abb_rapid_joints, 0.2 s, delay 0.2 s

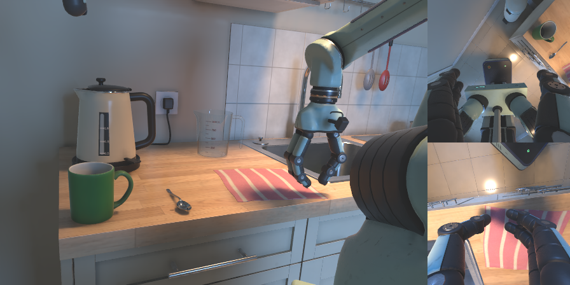R joints -22 -27 -70 124 -65 69 -79, 187 -605 50, -1 0 -100, 83 56 0, 29, tips 0 -27 176, 15 24 177, -15 24 177. L joints -47 25 -1 73 -53 118 96, 448 -42 356, 0 0 -100, 0 -100 0, 152, tips 0 92 177, 15 -91 178, -15 -91 178. Torso joints 485. Camera 160 179 290, 33 -92 -23, -93 -35 6
T_ROB_R: MoveAbsJ [-22.4,-26.8,-69.9,123.6,-65.3,69.0,-79.0], vmax, fine, tool0;
T_ROB_R: g_MoveTo 28.6;
T_ROB_R: Set_thumb [0.0,-27.4,175.9];
T_ROB_R: Set_index [15.2,23.7,177.4];
T_ROB_R: Set_middle [-15.2,23.7,177.4];
T_ROB_L: MoveAbsJ [-47.1,25.2,-1.3,73.3,-53.2,118.2,96.2], vmax, fine, tool0;
T_ROB_L: g_MoveTo 152.3;
T_ROB_L: Set_thumb [0.0,92.1,176.5];
T_ROB_L: Set_index [15.2,-90.6,178.0];
T_ROB_L: Set_middle [-15.2,-90.6,178.0];
Set_torso [484.7];

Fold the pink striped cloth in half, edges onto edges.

T_ROB_R: MoveAbsJ [-26.8,-26.5,-76.5,125.3,-66.4,64.0,-76.2], vmax, fine, tool0;
T_ROB_R: g_MoveTo 29.7;
T_ROB_R: Set_thumb [0.0,-27.1,176.7];
T_ROB_R: Set_index [15.2,25.4,177.9];
T_ROB_R: Set_middle [-15.2,25.4,177.9];
T_ROB_L: MoveAbsJ [-47.1,25.2,-1.3,73.2,-53.3,118.3,96.2], vmax, fine, tool0;
